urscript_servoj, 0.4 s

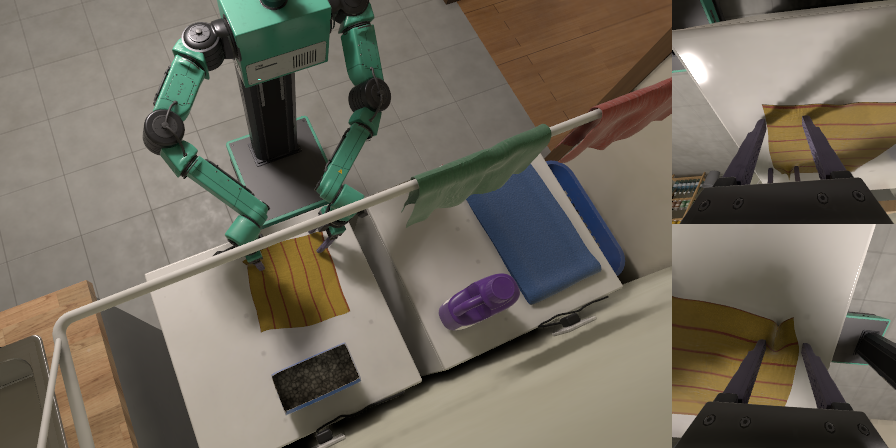R joints 90 46 -112 82 97 -66 -56, 529 -260 864, 0 7 -100, -100 0 0, 52. L joints 63 -1 -68 54 70 -74 -42, 545 -84 866, 1 -37 -93, 100 0 1, 53. Torso joints 786. Camera 948 -281 2245, -29 18 -94, 40 92 6
servoj([1.5766, 0.8058, -1.9533, 1.4389, 1.6859, -1.1526, -0.9717]) # right
rq_move(88) # right
servoj([1.1036, -0.0161, -1.1905, 0.9488, 1.2200, -1.2890, -0.7363]) # left
rq_move(87) # left
set_torso([0.786])

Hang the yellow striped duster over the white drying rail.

servoj([1.5680, 0.7952, -1.9519, 1.4205, 1.6915, -1.1520, -0.9804]) # right
servoj([1.1013, -0.0290, -1.1927, 0.9158, 1.2242, -1.2775, -0.7565]) # left
rq_move(131) # left
set_torso([0.785])
